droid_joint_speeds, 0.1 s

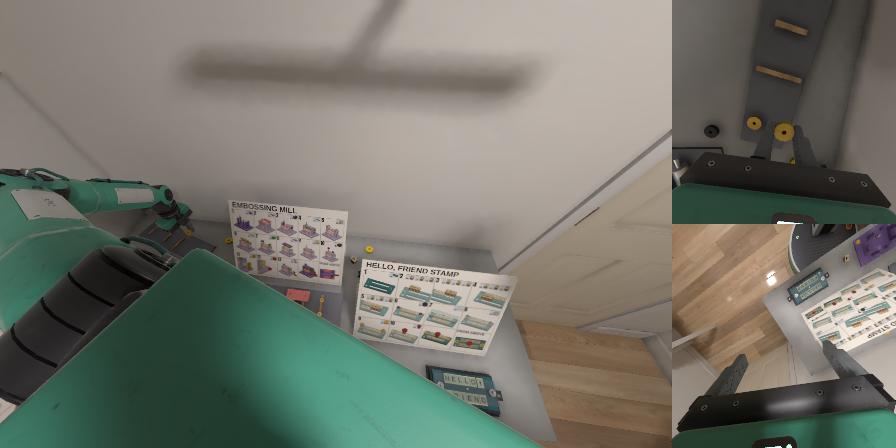R joints 48 77 -24 126 -83 114 -134, 406 -410 495, 0 0 -100, 0 100 0, 110. L joints 11 84 -59 59 113 -46 -116, 303 828 85, 0 1 -100, 98 19 0, 26. Torso joints 841. Base. Head 29 52. Camera 120 38 825, 54 30 -79, 48 -88 0

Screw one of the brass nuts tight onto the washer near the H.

[0.01, -0.01, 0.00, 0.00, 0.00, 0.01, 0.00, 0.00, -0.08, 0.53, -0.03, 0.56, 0.17, -0.05, 0.30, 1.00, -0.001, 0.000, 0.000, 0.00, 0.00, 0.00]
